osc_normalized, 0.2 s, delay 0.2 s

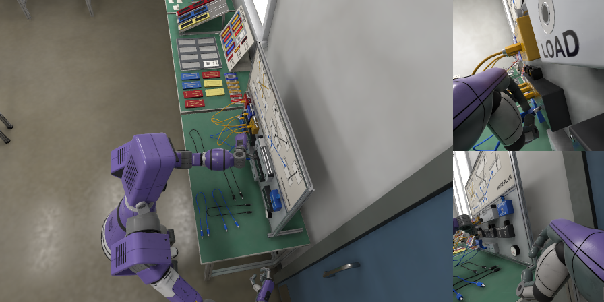R 475 -264 120, -10 86 -50, 80 37 47, 12, tips 18 28 106, 18 66 108, 6 43 74, -10 40 66. L 574 439 149, 38 44 -81, -1 -88 -48, 1, tips 19 -34 106, 19 -55 108, 6 -45 63, -11 -43 56. Base. Camera 167 -446 1576, 17 50 -85, 98 -19 8

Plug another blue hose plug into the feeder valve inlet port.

[0.000, 0.000, 0.000, 0.000, 0.000, 0.000, 0.75, 0.000, 0.000, 0.000, 0.000, 0.000, 0.000, 0.000, 0.000, 0.000, 0.000, 0.000, 0.000, 0.004, 0.005, -0.003, 0.000, 0.000, 0.000, 1.00, 0.000, 0.000, 0.000, 0.000, 0.000, 0.000, 0.000, 0.000, 0.000, 0.000, 0.000, 0.000, 0.000, 0.000, 0.000]
